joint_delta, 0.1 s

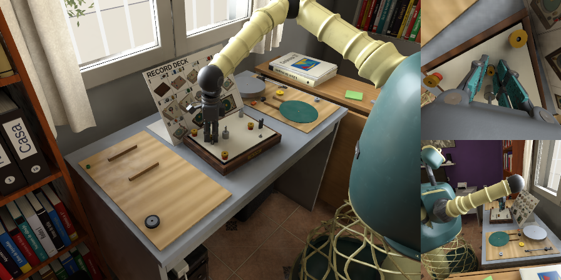R joints 113 33 63 111 -76 -71 55, 677 -63 69, 0 0 -100, 27 -96 0, 21. Torso joints 480. Base. Camera 383 780 734, 26 -75 -61, -95 -33 -1

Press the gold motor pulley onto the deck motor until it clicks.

R502500500500501500500498 B500500500
